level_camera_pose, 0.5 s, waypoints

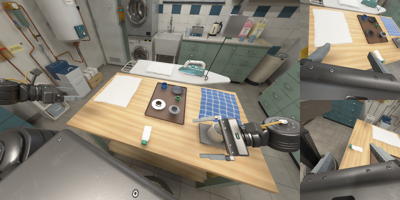R 183 361 157, -88 45 15, -6 -42 91, 110. L -392 351 384, 56 58 60, 77 -10 -63, 110. Base. Camera 622, 0 72 69, 100 0 0
R546590289412545515494458591110 L402588346556558560577490437110 B500500500

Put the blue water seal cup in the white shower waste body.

L402588346556558560577491437110 B500500354
